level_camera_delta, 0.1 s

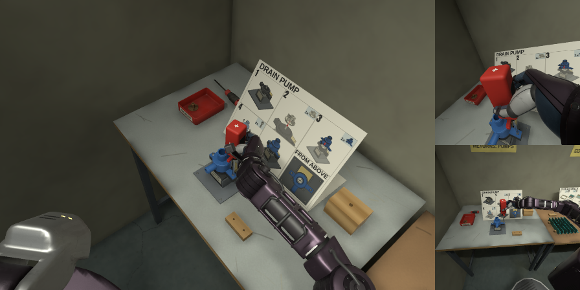R 48 652 553, -54 57 62, 73 -6 69, 38, tips 16 15 106, 18 65 106, 4 65 107, -10 66 103, -23 84 88. Base. Camera 891, 0 77 64, 100 0 0

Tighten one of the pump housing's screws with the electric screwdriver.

R502506501498502500486t501521496i499492499m500491498r500498499l500500500 B500500500
